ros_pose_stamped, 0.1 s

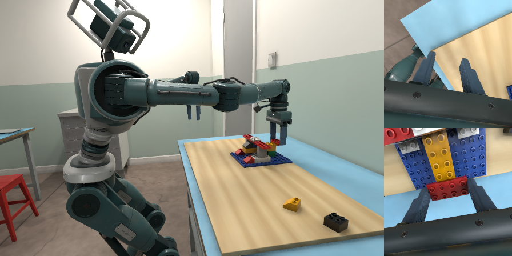R 629 -231 83, 1 0 -100, 21 98 0, 63. L 417 159 143, 0 0 -100, 61 -79 0, 42. Base. Camera 20 -905 325, 33 92 -21, 94 -35 -5
right_pose: {position: {x: 0.6291, y: -0.2310, z: 0.0828}, orientation: {x: 0.103, y: 0.995, z: 0.000, w: 0.003}}
right_gripper: {position: 0.0629}
left_pose: {position: {x: 0.4169, y: 0.1594, z: 0.1432}, orientation: {x: -0.946, y: -0.325, z: -0.001, w: 0.000}}
left_gripper: {position: 0.0419}
base: {forward: 0.0000, left: 0.0000, turn_left: 0.000}

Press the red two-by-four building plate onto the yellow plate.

right_pose: {position: {x: 0.6297, y: -0.2302, z: 0.0708}, orientation: {x: 0.103, y: 0.995, z: 0.000, w: 0.000}}
right_gripper: {position: 0.0532}
left_pose: {position: {x: 0.4183, y: 0.1590, z: 0.1422}, orientation: {x: -0.946, y: -0.325, z: 0.000, w: 0.001}}
left_gripper: {position: 0.0424}
base: {forward: 0.0000, left: -0.0001, turn_left: 0.000}
